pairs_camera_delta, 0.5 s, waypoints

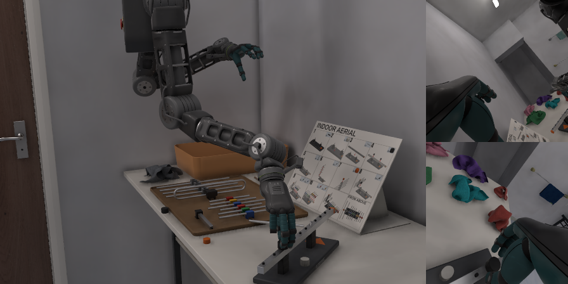R 167 229 1247, 3 98 17, 10 17 -98, 35, tips 15 22 124, 24 71 125, 7 72 125, -10 40 66. L 135 -277 1957, 37 80 -47, -31 58 75, 96, tips 15 12 123, 21 -106 124, 4 -106 125, -13 -107 122. Base. Camera 579, -4 -98 -20

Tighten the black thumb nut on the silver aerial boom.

R: position x=-1 y=+2 z=+1 rotation rx=-1.4 ry=-51.5 rz=-10.3 grip=-1 thumb thumb_x=+0 thumb_y=+0 thumb_z=+0 index index_x=+0 index_y=+0 index_z=+0 middle middle_x=+0 middle_y=+0 middle_z=+0 ring ring_x=+0 ring_y=+0 ring_z=-1 | L: position x=+0 y=+1 z=+0 | base forward=+0 left=+0 turn_left=+0.0
